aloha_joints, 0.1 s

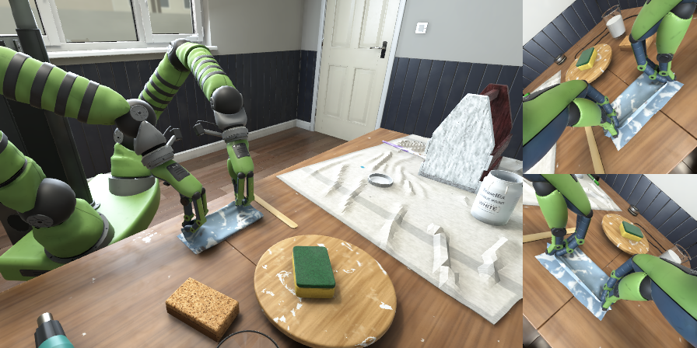R joints -13 -12 -3 136 -58 46 71, 429 -295 41, -7 4 -100, 88 -46 -8, 0, tips 14 36 146, 23 47 142, 6 48 144. L joints -23 40 28 90 -35 40 5, 535 -187 40, -4 7 -100, -51 85 8, 0, tips 14 -34 146, 23 -47 143, 6 -48 143. Torso joints 165. Camera 614 -816 440, -3 89 -46, 100 4 1
[-0.406, 0.705, 0.480, 1.567, -0.618, 0.703, 0.089, 0.00, 0.014, -0.034, 0.146, 0.023, -0.047, 0.143, 0.006, -0.048, 0.143, -0.230, -0.213, -0.049, 2.366, -1.011, 0.799, 1.236, 0.00, 0.014, 0.036, 0.146, 0.023, 0.047, 0.142, 0.006, 0.048, 0.144, 0.165]

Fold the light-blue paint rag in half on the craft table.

[-0.389, 0.694, 0.478, 1.627, -0.638, 0.661, 0.111, 0.00, 0.016, -0.046, 0.145, 0.022, -0.041, 0.140, 0.006, -0.045, 0.141, -0.225, -0.205, -0.038, 2.412, -1.048, 0.774, 1.299, 0.00, 0.016, 0.047, 0.145, 0.022, 0.042, 0.141, 0.005, 0.044, 0.142, 0.165]
